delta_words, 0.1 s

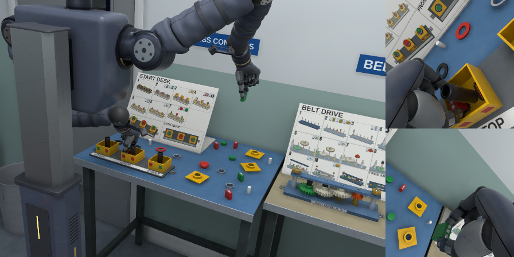R 225 376 1311, 13 99 -7, 47 0 88, 10, tips 15 30 124, 15 63 125, 6 45 63, -10 43 56, -22 42 51. L -208 659 1332, -20 97 12, -41 2 -91, 10, tips 16 -29 124, 16 -63 125, 6 -45 62, -10 -42 56, -22 -41 51. Camera 700, 3 38 93, 100 -8 0

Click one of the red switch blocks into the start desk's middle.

R right 0 close 10t505536484i507465482m500500500r500500500l500500500 L up 2 tipaway 0 close 10t501491498i501509498m500500500r500500501l500500500
